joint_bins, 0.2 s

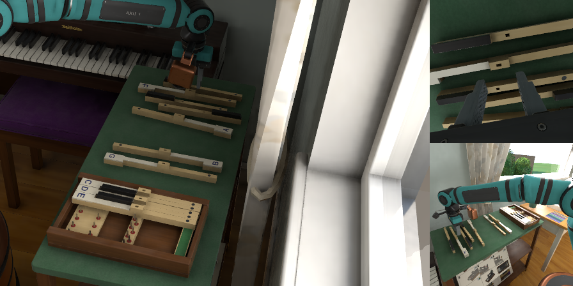R joints -14 23 82 0 75 123, 854 200 69, 0 0 -100, 95 -31 0, 41. Camera 578 -1299 1137, 18 74 -65, 98 -17 9

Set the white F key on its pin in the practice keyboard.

126 130 128 128 126 133 95
